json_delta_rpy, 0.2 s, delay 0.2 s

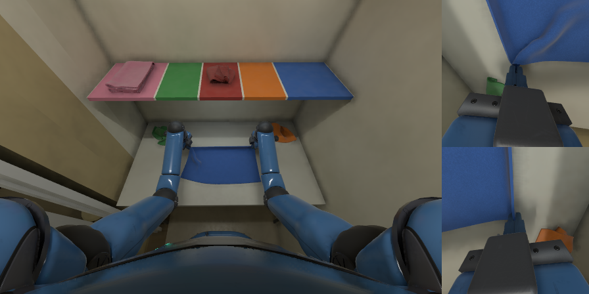R 636 -203 866, 25 2 -97, 96 11 25, 3. L 625 201 878, 24 -4 -97, -87 44 -23, 3. Base. Head 0 54. Camera 103 0 1600, 58 0 -81, 0 -100 0

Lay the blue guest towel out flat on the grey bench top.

{"right": {"position": {"x": 3.2, "y": -0.2, "z": -4.9}, "rotation": {"roll": 0.0, "pitch": 1.6, "yaw": -0.1}, "grip": 0.00}, "left": {"position": {"x": 1.5, "y": -1.0, "z": -3.1}, "rotation": {"roll": 0.5, "pitch": 1.3, "yaw": -1.0}, "grip": 0.00}}
